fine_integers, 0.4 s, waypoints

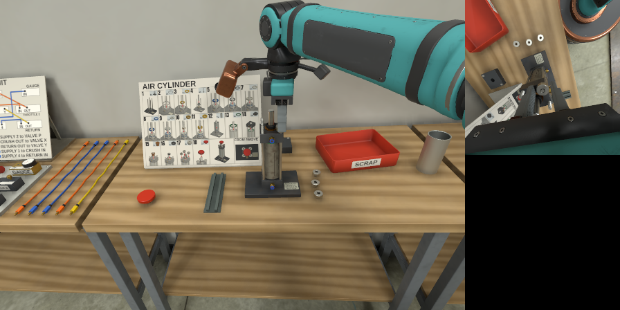R 551 118 225, 0 0 -100, -93 36 0, 31. Base. Camera -18 317 539, 83 -10 -56, -17 -98 -9
55052,11820,22547,-17775,25891,42,3054,0,0,0

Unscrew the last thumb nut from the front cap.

54839,12085,22526,-2795,31293,86,2813,3,-2,-2
